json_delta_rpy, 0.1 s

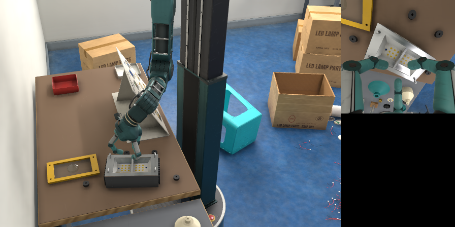R 364 193 123, 1 0 -100, -85 53 -1, 47, tips 0 -32 136, 27 16 136, -27 16 136. Base. Camera 867 1204 1117, -46 -67 -58, -83 56 0

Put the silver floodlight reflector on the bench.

{"arm": {"position": {"x": -1.0, "y": 0.6, "z": -0.1}}}
